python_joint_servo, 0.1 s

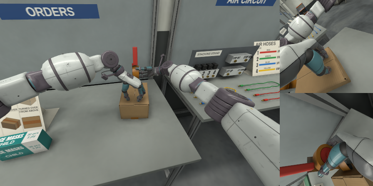R joints 103 18 -70 40 125 -48 63, 1041 17 158, -2 100 0, 66 1 -75, 107, tips 21 -10 153, 30 122 156, 6 115 155. L joints 111 40 -80 95 106 -65 -41, 729 38 145, -1 0 -100, 2 100 0, 40, tips 21 -28 153, 30 -88 155, 6 -88 154. Torso joints 384. Base. Head 0 38. Camera 238 0 566, 79 0 -61, 0 -100 0
right.servo_j([1.802, 0.313, -1.225, 0.704, 2.189, -0.838, 1.092])
right.gripper.move(0.107)
right.move_thumb(0.021, -0.010, 0.153)
right.move_index(0.030, 0.122, 0.156)
right.move_middle(0.006, 0.115, 0.155)
left.servo_j([1.934, 0.690, -1.399, 1.652, 1.851, -1.138, -0.718])
left.gripper.move(0.040)
left.move_thumb(0.021, -0.028, 0.153)
left.move_index(0.030, -0.088, 0.155)
left.move_middle(0.006, -0.088, 0.154)
torso.move(0.384)
base.move(0.000, 0.000, 0.000)
head.move(-0.002, 0.663)

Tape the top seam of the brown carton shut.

right.servo_j([1.812, 0.314, -1.230, 0.705, 2.187, -0.855, 1.117])
right.gripper.move(0.092)
right.move_thumb(0.027, 0.021, 0.158)
right.move_index(0.027, 0.107, 0.158)
right.move_middle(0.007, 0.104, 0.155)
left.servo_j([1.928, 0.688, -1.411, 1.653, 1.831, -1.130, -0.716])
left.gripper.move(0.042)
left.move_thumb(0.021, -0.029, 0.153)
left.move_index(0.030, -0.094, 0.156)
head.move(0.000, 0.663)
